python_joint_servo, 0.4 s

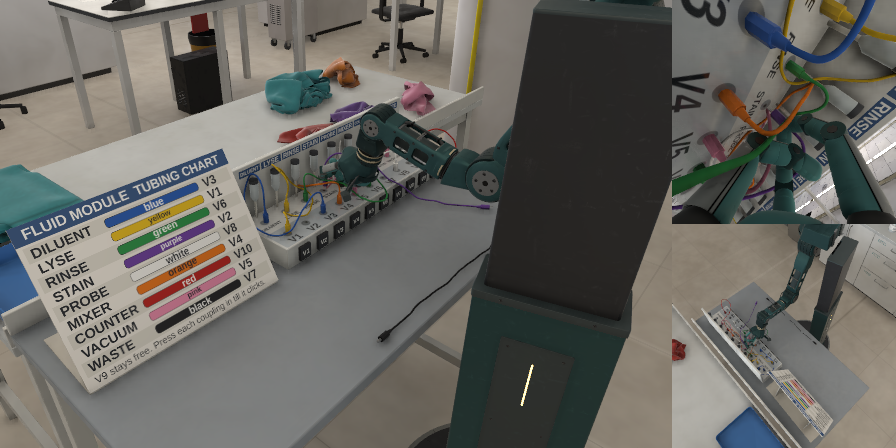R joints -82 21 88 -4 -92 7, 190 553 986, 25 80 -55, 13 54 83, 15, tips 0 30 105, 9 5 150, -6 4 149. Torso joints 795. Base. Camera -898 16 1625, 76 36 -54, 43 -90 0
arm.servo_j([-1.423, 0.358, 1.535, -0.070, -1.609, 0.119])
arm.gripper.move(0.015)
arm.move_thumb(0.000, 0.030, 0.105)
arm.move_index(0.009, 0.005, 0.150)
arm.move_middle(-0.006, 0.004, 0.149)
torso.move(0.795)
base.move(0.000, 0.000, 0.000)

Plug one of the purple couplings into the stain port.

arm.servo_j([-1.428, 0.396, 1.431, -0.099, -1.542, 0.113])
arm.gripper.move(0.000)
arm.move_thumb(0.000, 0.029, 0.105)
arm.move_index(-0.001, 0.000, 0.144)
arm.move_middle(0.004, -0.003, 0.141)
